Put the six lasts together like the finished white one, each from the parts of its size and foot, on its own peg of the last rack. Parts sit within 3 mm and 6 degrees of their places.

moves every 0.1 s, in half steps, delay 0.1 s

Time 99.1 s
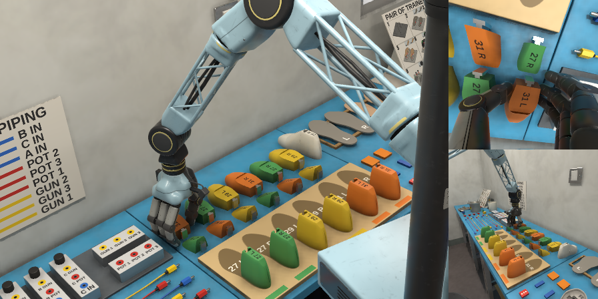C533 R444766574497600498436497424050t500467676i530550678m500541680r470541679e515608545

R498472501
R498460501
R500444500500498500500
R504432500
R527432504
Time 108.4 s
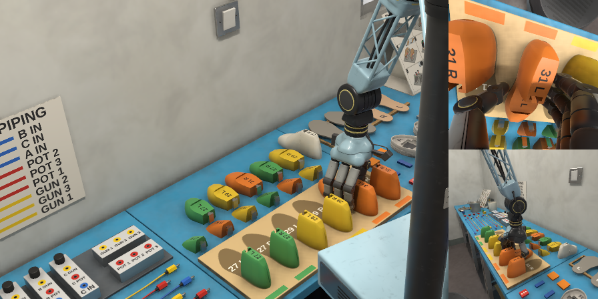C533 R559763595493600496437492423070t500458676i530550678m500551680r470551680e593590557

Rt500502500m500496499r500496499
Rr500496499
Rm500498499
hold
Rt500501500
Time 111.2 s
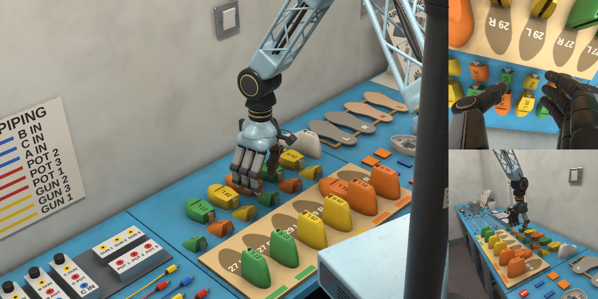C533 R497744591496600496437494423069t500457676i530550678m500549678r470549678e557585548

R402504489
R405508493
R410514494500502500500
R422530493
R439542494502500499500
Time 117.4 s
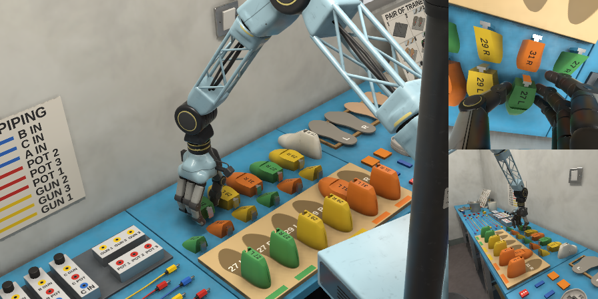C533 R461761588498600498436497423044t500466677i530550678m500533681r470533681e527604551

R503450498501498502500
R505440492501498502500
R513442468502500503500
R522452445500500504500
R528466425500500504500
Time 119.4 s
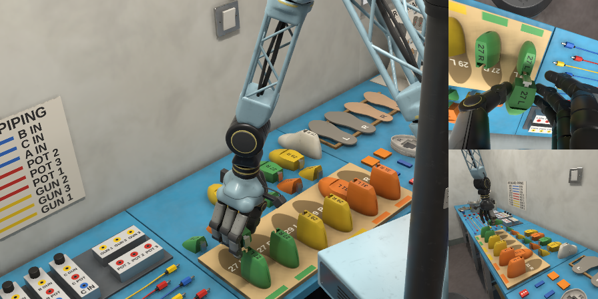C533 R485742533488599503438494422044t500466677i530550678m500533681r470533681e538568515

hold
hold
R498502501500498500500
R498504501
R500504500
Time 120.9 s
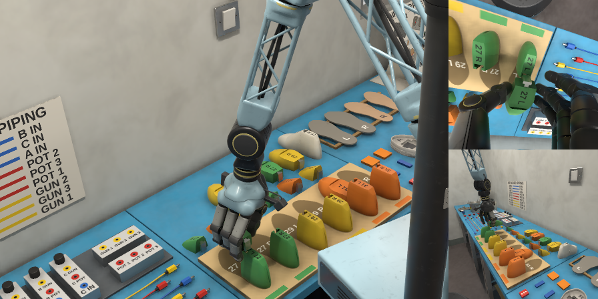C533 R485745533487599502438493422044t500466677i530550678m500533681r470533681e537569517

R500504500
R500504500
hold
R500500500
hold
hold
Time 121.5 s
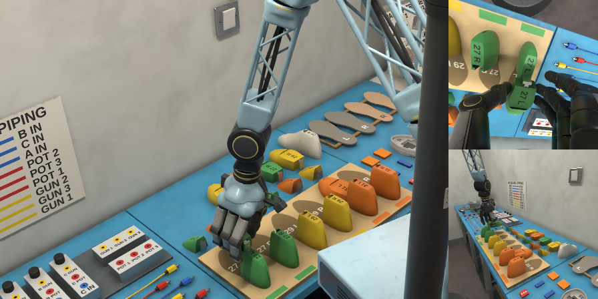C533 R485746533487599502438493422044t500466677i530550678m500533681r470533681e536570517

R502502499
R502506499
R500508500
R500510500
R503510501
R503510501
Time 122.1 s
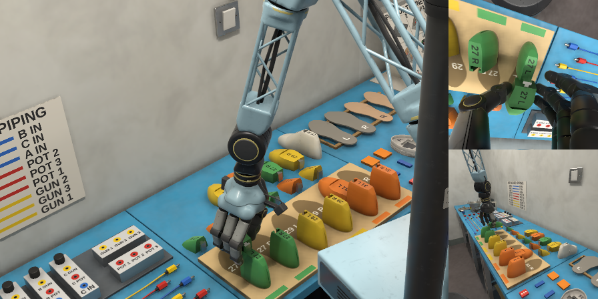C533 R485748533487599502438493422044t500466677i530550678m500533681r470533681e534571518

R503510501
R502510499
R500506500
hold
hold
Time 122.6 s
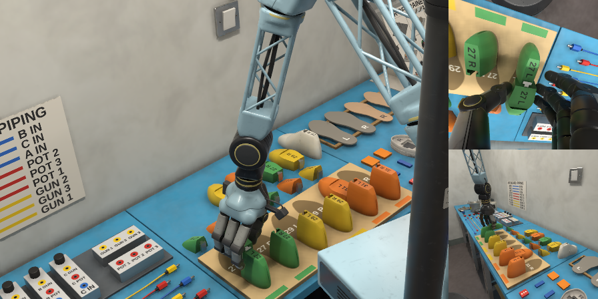C533 R485750533487599502438493422044t500466677i530550678m500533681r470533681e532573519

hold
R500506500
R500514500
R500520500
R500518500
R500516500
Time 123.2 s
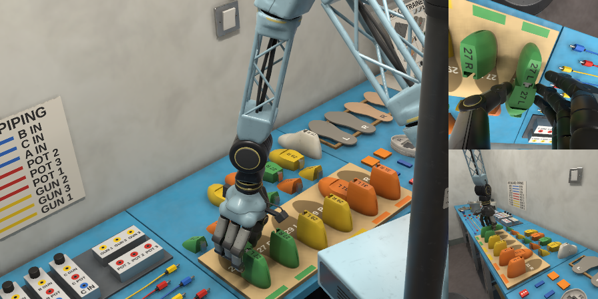C533 R485753533487599502438493422044t500466677i530550678m500533681r470533681e529575520

R502518499
R502518499
R500518500
R500518500
R502518499
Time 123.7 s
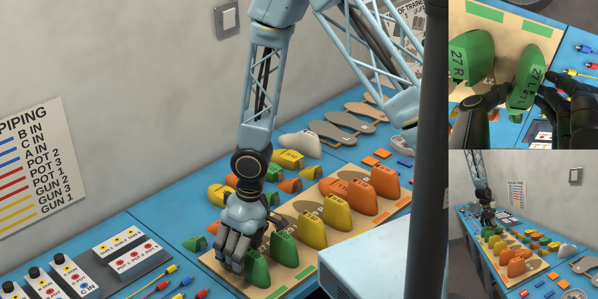C533 R485758533487599502438493422044t500466677i530550678m500533681r470533681e524578521

R501514497
R501510497
R502510499
R502510499
hold
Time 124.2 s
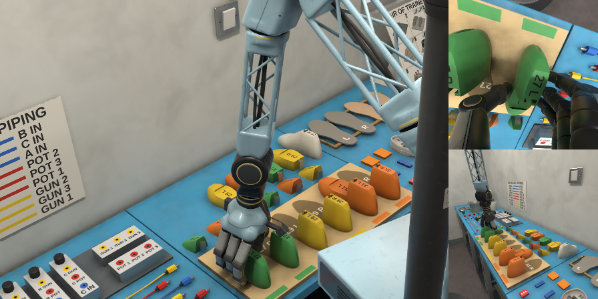C533 R485762532487599502438493422044t500466677i530550678m500533681r470533681e520581521

hold
R500502500
R500500500
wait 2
Rt500484499m500510500r500511500
hold
Rt500484499m500511500r500512500
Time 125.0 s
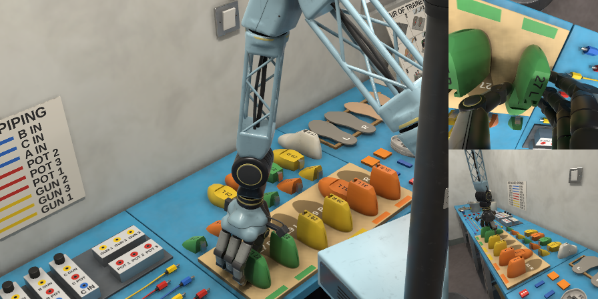C533 R485762532486599502438493422045t500465677i530550678m500534681r470534681e520581521

Rt500489499m500508499r500509499
Rt500501500m500502498r500504498
Rt500505500m500499498r500500498
hold
Rt500505500r500499499
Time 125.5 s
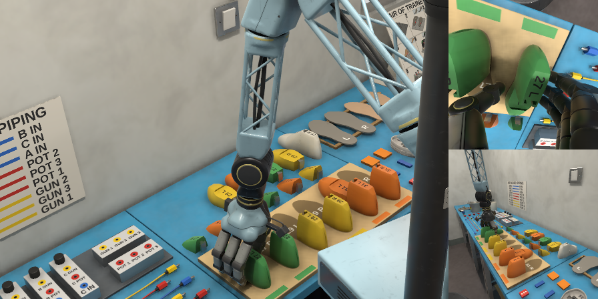C533 R485762532487599502438493422068t500452676i530550678m500544679r470546679e520581521

hold
hold
hold
R500492500
R500482500
R502470499
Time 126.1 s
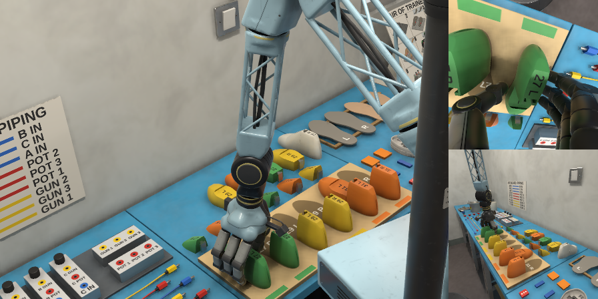C533 R485761532486599502438493422062t500457676i530550678m500543679r470544678e521581521

R501458497
R499442498
R502434506
R496436531
R490448559499500498500e561482520
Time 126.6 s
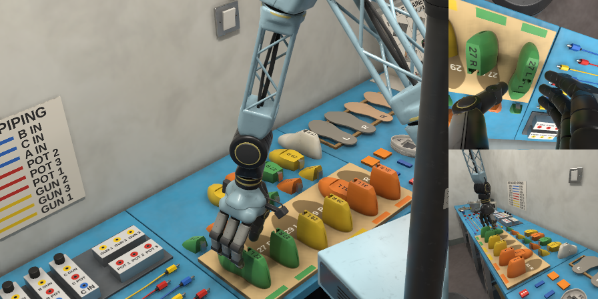C533 R485747533487599503438494421062t500457676i530550678m500543679r470544678e532572518

R488472584
R485494598498500497500
R485504602498502497500
R485506602498502497500
R488506599
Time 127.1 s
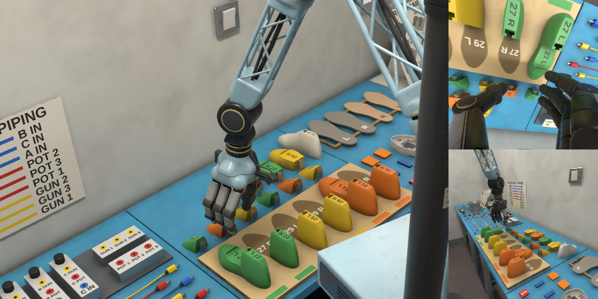C533 R482743557489599501438494422062t500457676i530550678m500543679r470545678e543574529

R488508599500500496500
R489506600
R488504603501502497500
R490506602499502498500
R490514595498502497500
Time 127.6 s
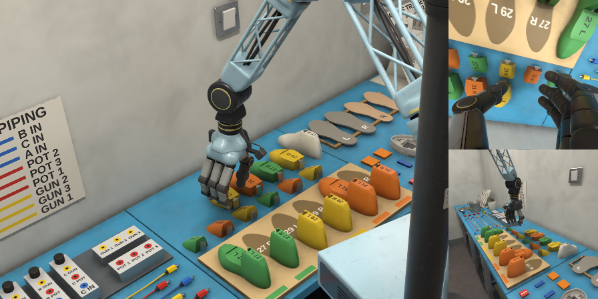C533 R479744584492600500437495422062t500457676i530550678m500543679r470545678e546584544

R492528579
R494540561501500497500
R497546540502500496500
R498544523502500496500
R499532513501502497500
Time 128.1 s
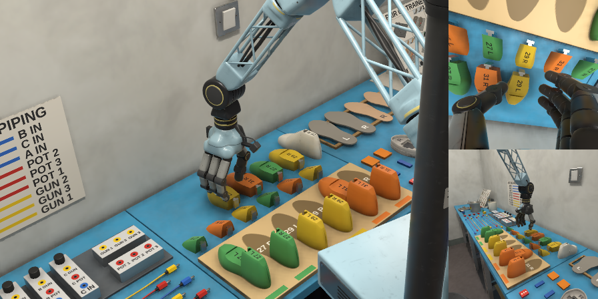C533 R477753601496600498437496423062t500457676i530550678m500543679r470544678e544598555

R500518507501502497500
R499508503
hold
R500500500500500500500
hold
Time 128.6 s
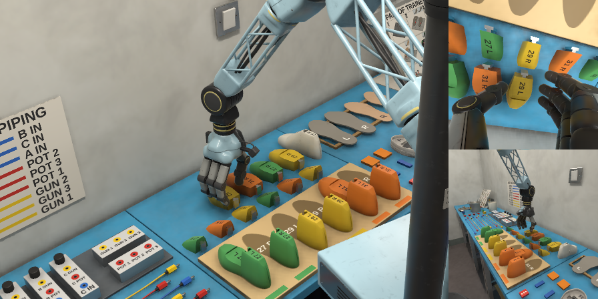C533 R477757602498600498436497423062t500457676i530550678m500543679r470545678e541602557

hold
R502504499
R502508499
R501518502500498500500
R501526502
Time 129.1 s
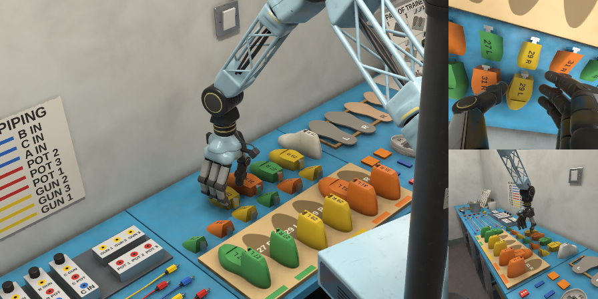C533 R477758602498600498436497423062t500457676i530550678m500543679r470545678e541603557

R502530503
R502528503500498500500
R501522502
R501514502
hold
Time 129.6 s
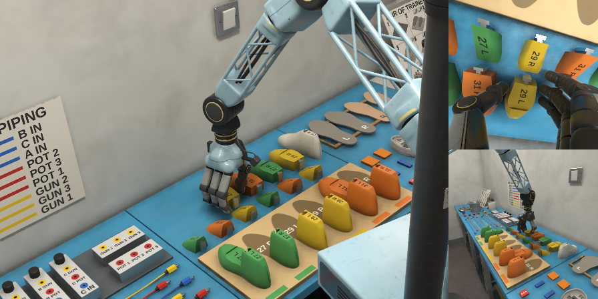C533 R477765603498600498437497422062t500458676i530550678m500543679r470545678e539607560

R503502501
Rt500499500
hold
Rm500490500r500490500
Rt500515500
Rm500490500r500490500
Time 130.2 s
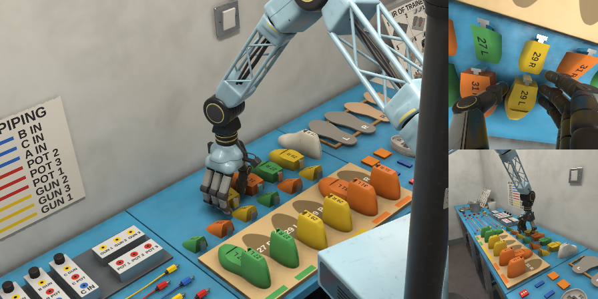C533 R478766603498600498437497422061t500457676i530550678m500541679r470543678e539608560

Rm500490500r500492500
Rm500489499r500490499
Rr500489499
hold
R500502500
hold
Rr500491498
hold
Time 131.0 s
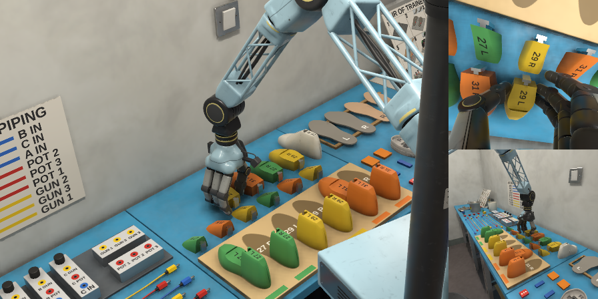C533 R478765603498600498437497422048t500464677i530550678m500535680r470536679e539608560

hold
R500494500
R500486500
R501480502
R501480502
R500486500
hold
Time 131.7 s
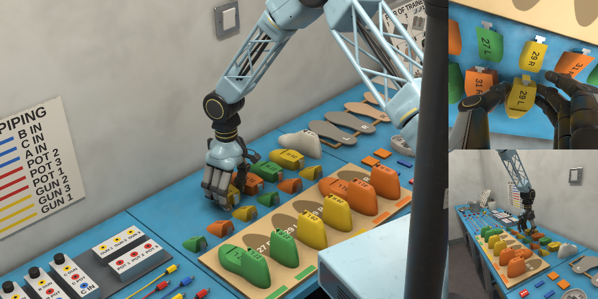C533 R478762603498600498437497422048t500463678i530550678m500534680r470535679e540606559

hold
hold
R498492501
R498484501
R500470500
R502460499
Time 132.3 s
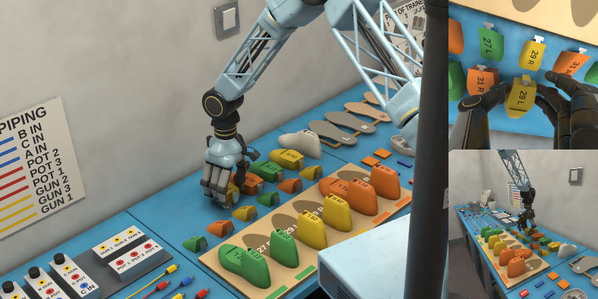C533 R478760603498600498437497422048t500463678i530550678m500534680r470535679e541605559

R507444496501500502500
R514438489e518450469
R537446469
R557462449500502500500
R575474435503502501500
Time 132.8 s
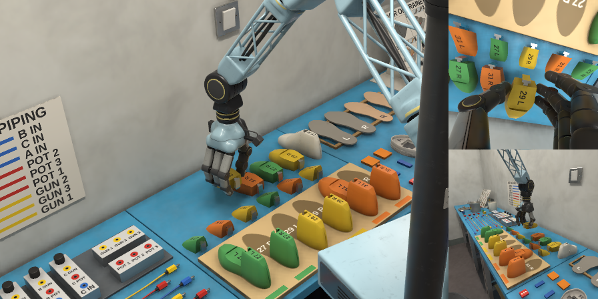C533 R481747600497600499437497422048t500463678i530550678m500534680r470535679e546593552

R579482430
R580486429
R582488432500502500500
R578488433
R572490434
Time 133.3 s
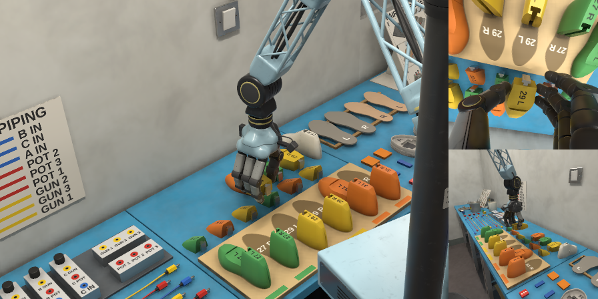C533 R502743582496600501436498423048t500463678i530550678m500534680r470535679e556578541

R562496441
R553500446500500500500
R543502456
R535502465500502500500
R524504478
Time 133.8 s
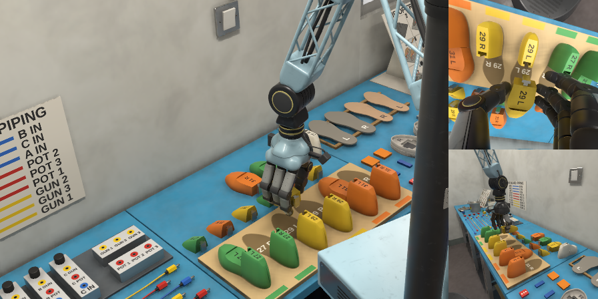C533 R518742566496600501436498423048t500463678i530550678m500534680r470535679e562570532

R513502487
R505500492
hold
R500498500
hold
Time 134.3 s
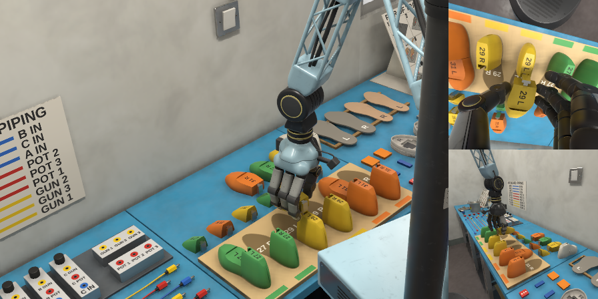C533 R521742563496600501435498424048t500463678i530550678m500534680r470535679e563569531

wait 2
R499500503501500502500
R499502503
R499502503503498501500
hold
R499498498501500502500
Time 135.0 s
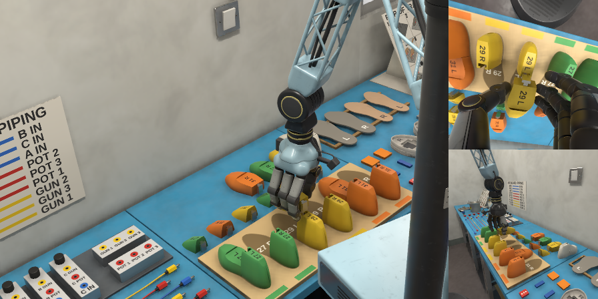C533 R521743563496600502436499423048t500463678i530550678m500534680r470535679e562569531

hold
hold
hold
R500500500
hold
R501502502
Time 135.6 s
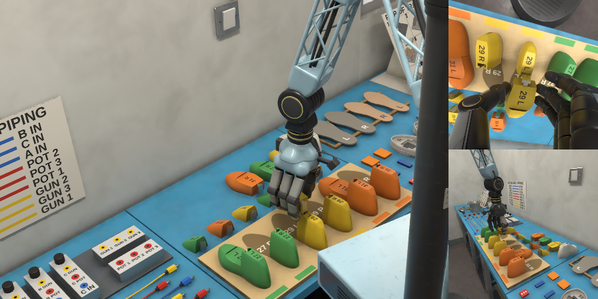C533 R521743563495600502436498423048t500463678i530550678m500534680r470535679e562569531

R500502500
R500504500
hold
R500502500
R500504500
